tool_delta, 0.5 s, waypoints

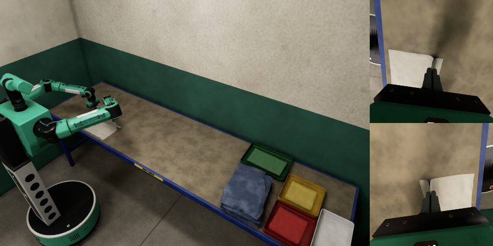R -614 1365 1724, 2 100 3, -56 4 -83, 2. L -805 1366 1856, 2 100 3, 56 -3 82, 2. Base. Camera 1470, 0 63 78, 100 0 0

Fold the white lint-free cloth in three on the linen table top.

R499520480502500500502 L500481480498500500501 B500500500
